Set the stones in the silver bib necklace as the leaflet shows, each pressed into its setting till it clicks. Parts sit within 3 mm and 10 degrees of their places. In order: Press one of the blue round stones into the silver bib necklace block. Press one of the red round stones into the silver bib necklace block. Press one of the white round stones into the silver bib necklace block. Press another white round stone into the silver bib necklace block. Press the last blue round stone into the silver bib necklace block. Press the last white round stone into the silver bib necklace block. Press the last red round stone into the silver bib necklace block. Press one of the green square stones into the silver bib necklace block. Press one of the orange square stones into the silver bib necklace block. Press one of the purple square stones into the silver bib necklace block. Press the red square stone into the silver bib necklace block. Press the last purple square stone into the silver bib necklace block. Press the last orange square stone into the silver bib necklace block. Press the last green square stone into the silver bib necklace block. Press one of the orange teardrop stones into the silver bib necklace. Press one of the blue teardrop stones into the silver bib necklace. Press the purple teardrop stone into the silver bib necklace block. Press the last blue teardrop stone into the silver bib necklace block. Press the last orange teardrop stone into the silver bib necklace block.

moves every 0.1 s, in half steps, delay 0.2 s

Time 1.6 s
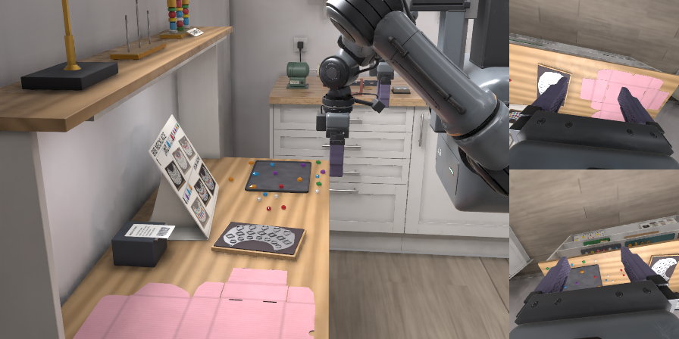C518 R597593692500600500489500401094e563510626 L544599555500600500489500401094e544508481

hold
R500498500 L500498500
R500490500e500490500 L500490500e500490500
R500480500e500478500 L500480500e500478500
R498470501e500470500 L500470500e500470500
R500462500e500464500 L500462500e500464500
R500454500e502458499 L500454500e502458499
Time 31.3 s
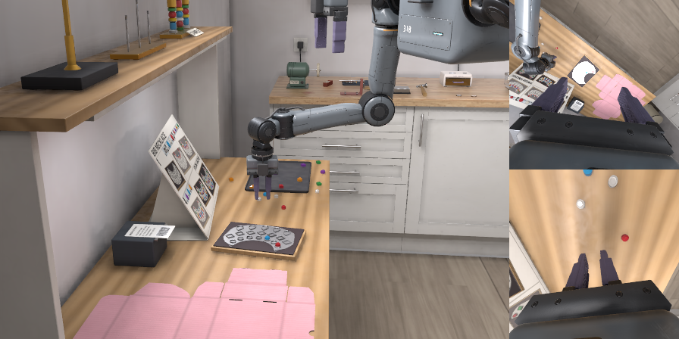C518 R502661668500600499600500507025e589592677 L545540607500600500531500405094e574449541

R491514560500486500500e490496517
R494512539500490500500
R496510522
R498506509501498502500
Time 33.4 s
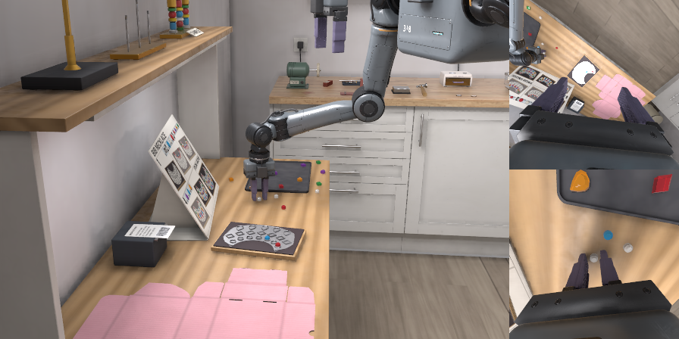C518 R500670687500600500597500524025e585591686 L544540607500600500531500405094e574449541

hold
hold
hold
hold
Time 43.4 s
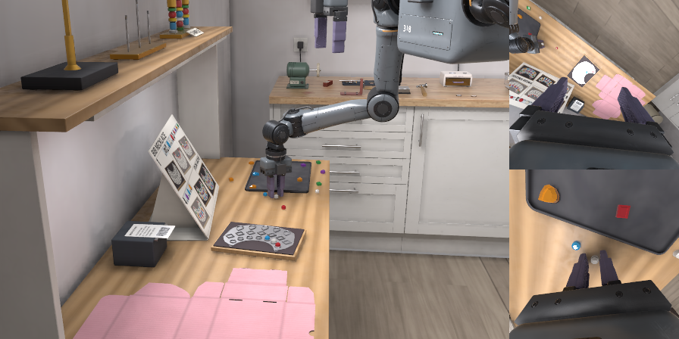C518 R514670694500600499591500540024e596591688 L544540607500600500531500405094e574449541

hold
hold
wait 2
R499488498
R499476496
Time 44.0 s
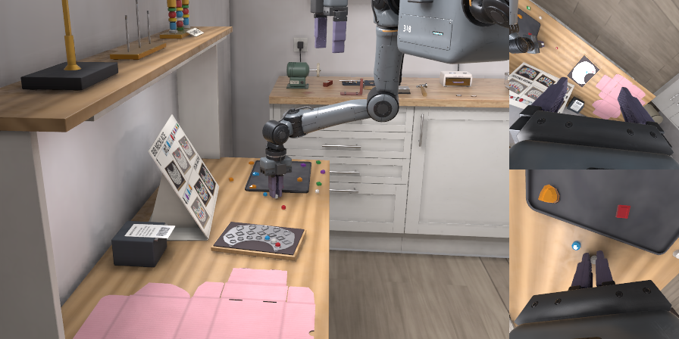C518 R513670694500600499591500541013e596591688 L544540607500600500531500405094e574449541

R498470484
R496468470499498498500
R490468439499496498500
R484470411502494499500
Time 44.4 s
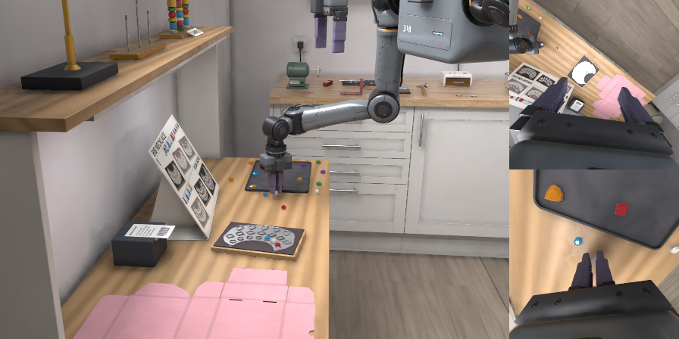C518 R513666692500600499591500540013e597592685 L544540608500600500531500405094e574449541

R483476391502492499500
R483480384500492500500
R480488379498492501500
R481496377498492501500
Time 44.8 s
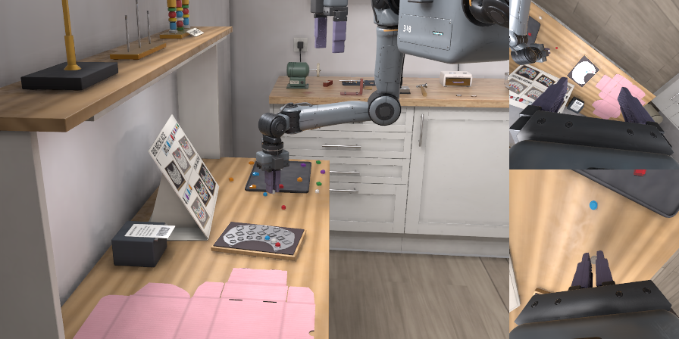C518 R510660674501600500590499544013e595592679 L545540607500600500531500405094e574449541

R482498379500492500500
R484498380500490500500
R486498378498490501500
R486500379498492501500
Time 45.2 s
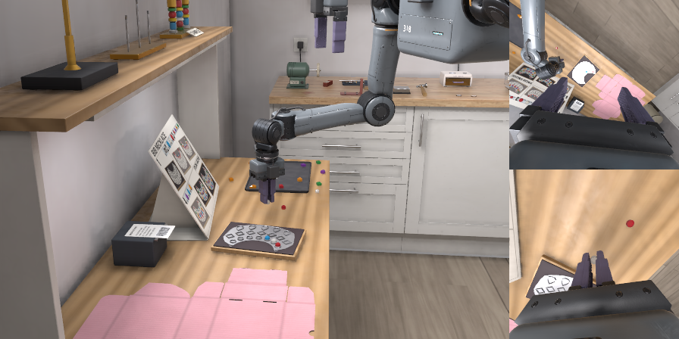C518 R506658648501600500587499550013e587592676 L544540608500600500531500405094e574449541

R485500390498492501500
R485500405498494501500
R488504426500496500500
R494506446500496500500
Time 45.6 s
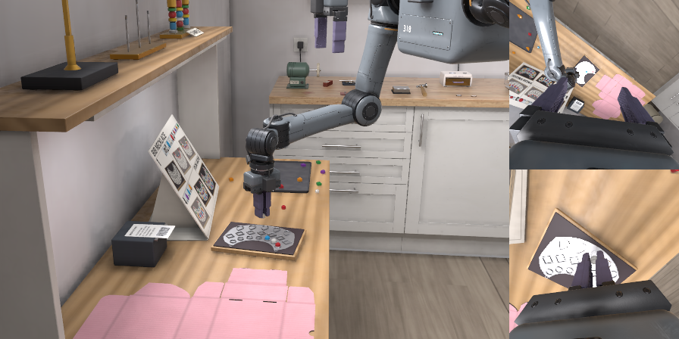C518 R502658622500600500583500556013e575590669 L544540607500600500531500405094e574449541

R496508462
R498510476
R498510486500498500500
R500508494
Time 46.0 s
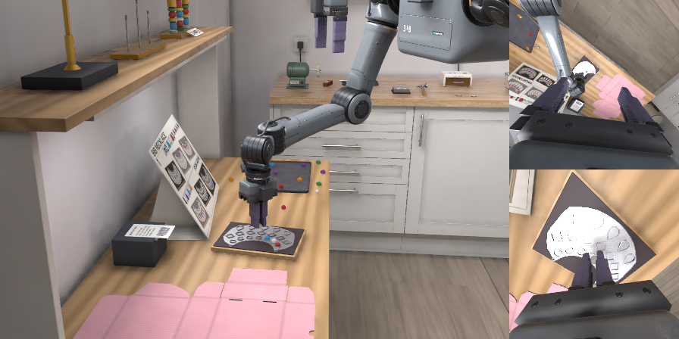C518 R500659609500600500582500558013e568587663 L544540607500600500531500405094e574449541

R501506498
R500506500
hold
hold
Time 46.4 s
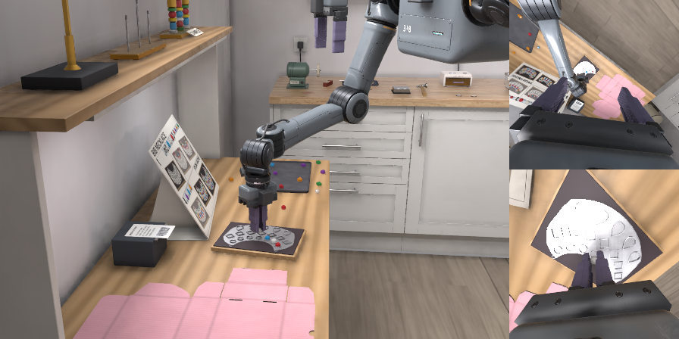C518 R500661607501600500581499559013e566586662 L544540607500600500531500405094e574449541

R499500498
hold
hold
hold
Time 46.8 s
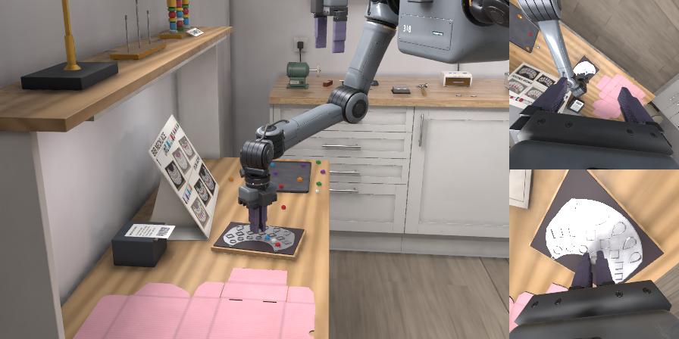C518 R500662606501600500581499559013e566586662 L544540608500600500531500405094e574449541

R500506500
R500512500
R500512500
R500512500
R500510500
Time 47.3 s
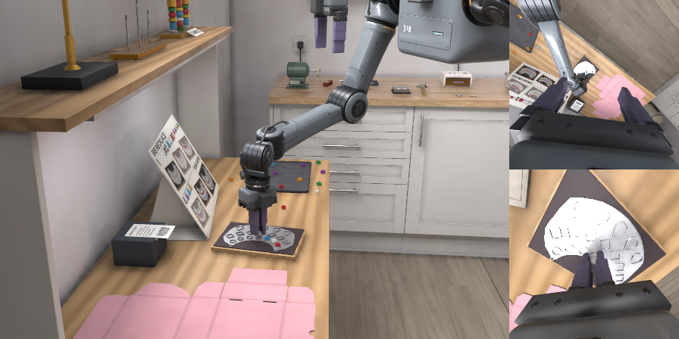C518 R500663606501600500581499559013e565586662 L544540607500600500531500405094e574449541

R498508501
R498508501e505502497
R499506498e506502498
R499506498
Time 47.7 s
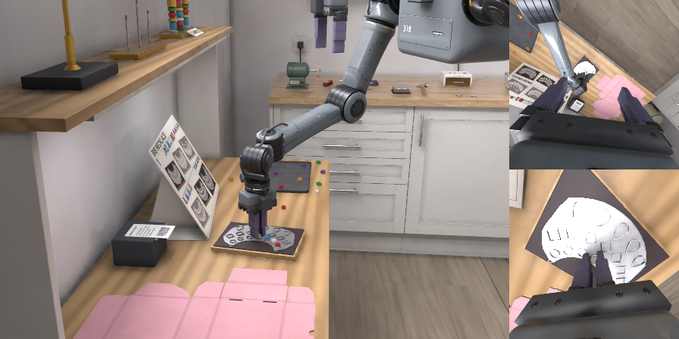C518 R500665607501600500581499559013e564586662 L545540608500600500531500405094e574449541

hold
hold
R499502498
R499500498
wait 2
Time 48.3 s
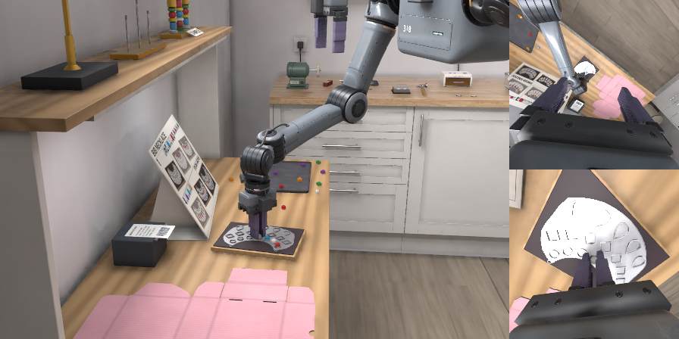C518 R500665607501600500581499558013e565586661 L545540608500600500531500405094e574449541

hold
R499502498498500501515
R499502498498500501504
hold
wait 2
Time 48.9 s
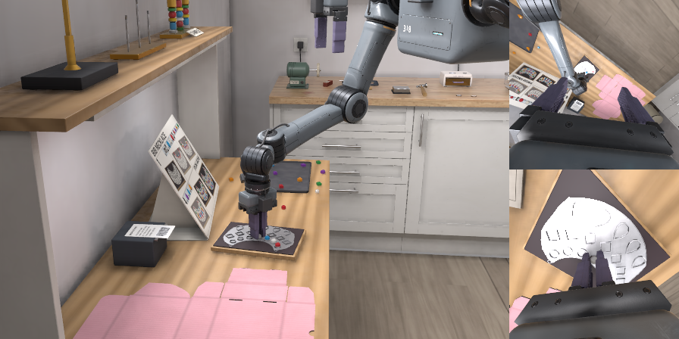C518 R500665607500600500581500558013e565586662 L544540608500600500531500405094e574449541

hold
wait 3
R500490500
R501478502
R502470514
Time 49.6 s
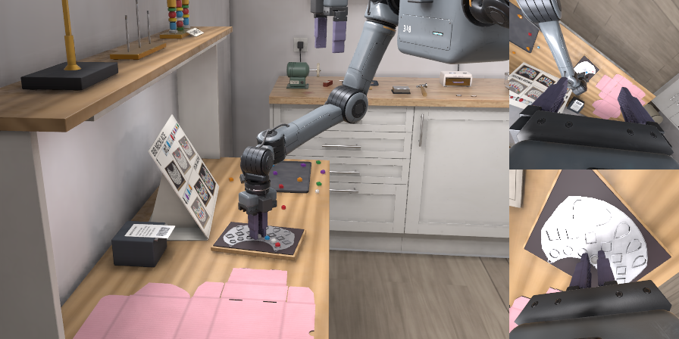C518 R500666606500600500581500559017e565586662 L544540607500600500531500405094e574449541

R502470531500502500507
R502478560502504499500
R500488585502506499500
R501496603500508500500
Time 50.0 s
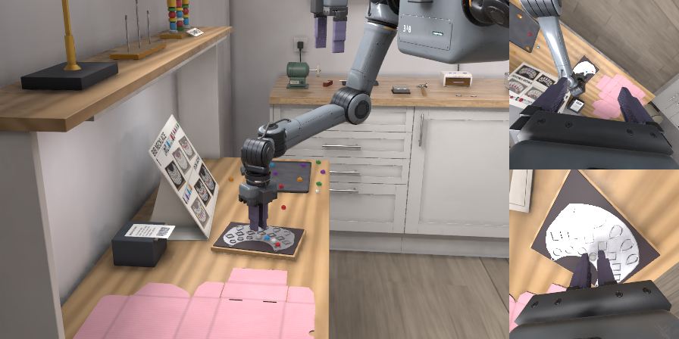C518 R500660610500600499581500558017e569587663 L544540607500600500531500405094e574449541

R502498613500508500500
R503500617499508498500
R504502615499508498500
R504504615502508499500
